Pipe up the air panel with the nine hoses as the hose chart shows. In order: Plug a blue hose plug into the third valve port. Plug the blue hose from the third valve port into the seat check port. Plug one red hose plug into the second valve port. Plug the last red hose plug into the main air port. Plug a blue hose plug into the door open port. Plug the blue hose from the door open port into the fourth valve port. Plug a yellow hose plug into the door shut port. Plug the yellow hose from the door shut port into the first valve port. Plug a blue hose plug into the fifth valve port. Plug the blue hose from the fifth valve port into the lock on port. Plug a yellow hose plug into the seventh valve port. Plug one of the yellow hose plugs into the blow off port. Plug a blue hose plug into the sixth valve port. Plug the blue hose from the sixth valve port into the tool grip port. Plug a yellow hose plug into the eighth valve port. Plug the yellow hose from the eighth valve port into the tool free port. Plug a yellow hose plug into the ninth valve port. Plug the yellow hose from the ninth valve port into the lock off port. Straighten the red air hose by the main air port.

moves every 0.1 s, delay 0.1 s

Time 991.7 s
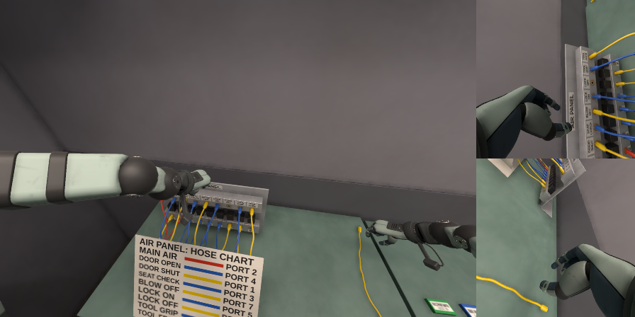C534 R632649330508599511427498569016t513519604i512560605m506536562r492534555e625570251 L469597342471588538430508429017t512481605i513440605m505464562r492466555e413525271

B509440537
B510441536
B510443534
B509448531
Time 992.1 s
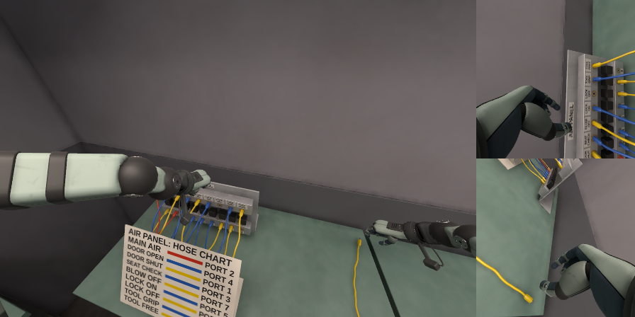C534 R632649330508599511427498568016t513519604i512560605m506536562r492534555e624570251 L468597342471588538430507429017t512481605i513440605m505464562r492466555e412525272

B507453528
B506460524
B504468519
B503478514
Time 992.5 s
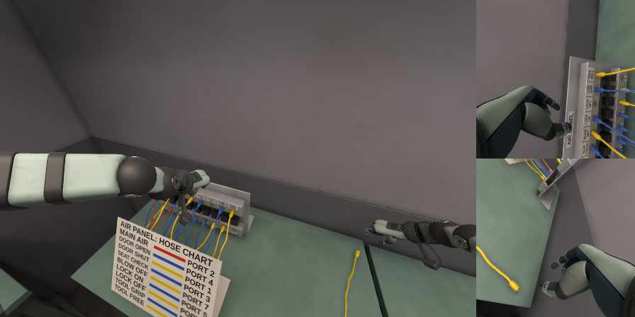C534 R631649330508599511427498568016t513519604i512560605m506536562r492534555e624569250 L468597341471588538430507429017t512481605i513440605m505464562r492466555e411525271

B502488508
hold
hold
hold
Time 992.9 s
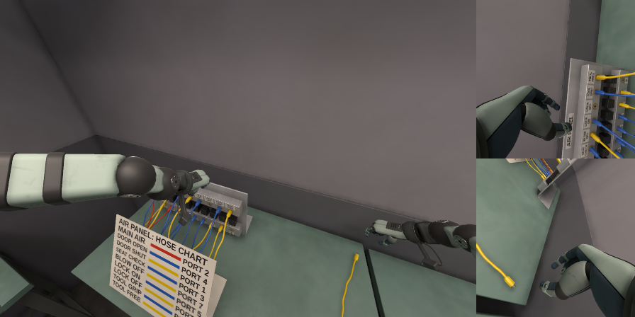C534 R631649330508599511427498568016t513519604i512560605m506536562r492534555e624569250 L468597341471588538430507429017t512481605i513440605m505464562r492466555e411525271

hold
hold
hold
hold
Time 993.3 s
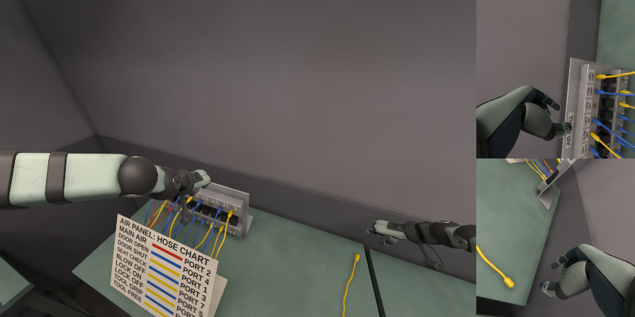C534 R632649330508599511427498568016t513519604i512560605m506536562r492534555e625570250 L469597341471588538430507429017t512481605i513440605m505464562r492466555e413525271

hold
hold
R499502499
R500507499
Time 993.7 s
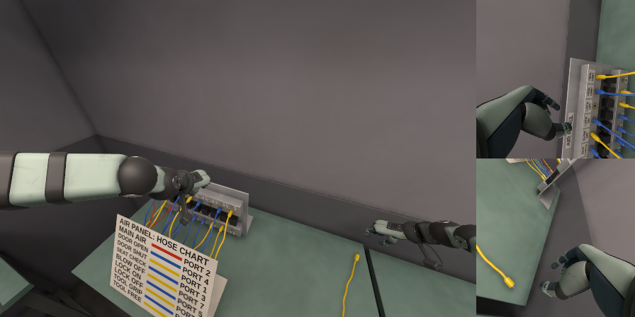C534 R632650330508599511427498568016t513519604i512560605m506536562r492534555e625570250 L468597341471588538430508429017t512481605i513440605m505464562r492466555e413525271

R500512500
R499516501
R499521500
R499524500
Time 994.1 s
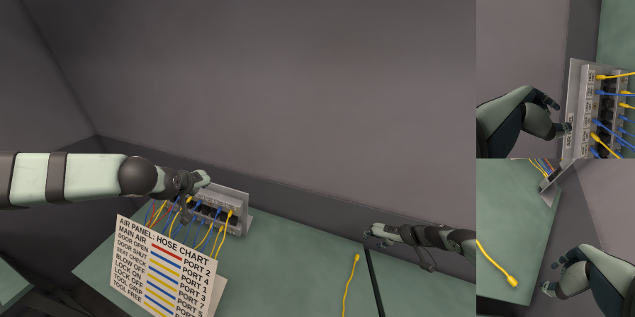C534 R632655330508599511427498568016t513519604i512560605m506536562r492534555e624572252 L468597341471588538430507429017t512481605i513440605m505464562r492466555e413525271

R499526500
R499526500
R499526500
R499525499
